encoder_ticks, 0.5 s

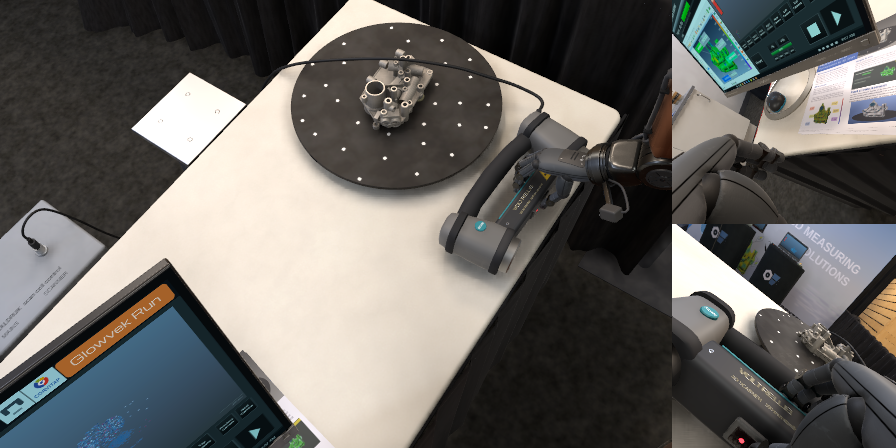R joints 91 49 -6 111 -64 -57 22, 125 -583 817, 32 2 -95, 67 -71 21, 34, tips 13 14 104, 18 60 105, 4 60 105, -11 61 102. L joints -40 58 -10 120 57 -33 -27, 425 -58 913, 0 0 -100, -100 0 0, 81, tips 13 10 103, 18 -89 104, 3 -89 105, -11 -90 102. Torso joints 195. Camera 450 -96 1715, 0 -48 -88, -99 15 -8
3087,2604,1976,3313,1322,1403,2299,34,13,14,104,18,60,105,4,60,105,-11,61,102,1591,2708,1939,3415,2691,1669,1738,81,13,10,103,18,-89,104,3,-89,105,-11,-90,102,195

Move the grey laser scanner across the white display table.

3089,2615,1977,3309,1331,1396,2290,18,20,59,83,17,37,96,4,46,100,-10,54,100,1592,2708,1939,3416,2689,1668,1740,81,13,10,103,18,-89,104,3,-89,105,-11,-90,102,195
